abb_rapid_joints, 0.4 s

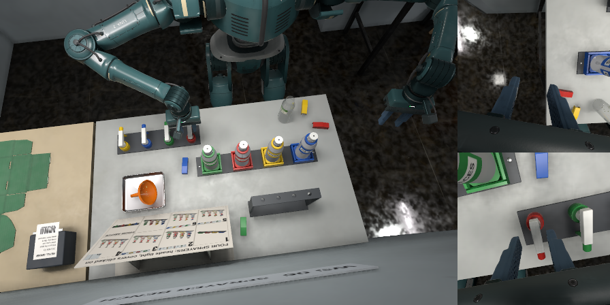R joints 70 74 -94 132 -110 77 60, 308 -277 115, 1 0 -100, 2 -100 0, 36. L joints 105 76 -103 109 -88 83 18, 434 374 254, 14 -4 -99, -26 -97 0, 40. Torso joints 441. Base. Camera 749 -167 1021, -34 3 -94, 13 99 -1
T_ROB_R: MoveAbsJ [69.7,73.9,-93.6,132.0,-110.2,76.8,59.7], vmax, fine, tool0;
T_ROB_R: g_MoveTo 36.4;
T_ROB_L: MoveAbsJ [104.9,76.1,-102.6,108.7,-88.5,82.9,17.6], vmax, fine, tool0;
T_ROB_L: g_MoveTo 40.3;
Set_torso [440.5];
Set_base [0.0,0.0,0.0];

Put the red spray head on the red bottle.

T_ROB_R: MoveAbsJ [67.4,74.0,-94.8,131.1,-112.7,74.6,59.7], vmax, fine, tool0;
Set_base [-0.2,-0.3,0.0];
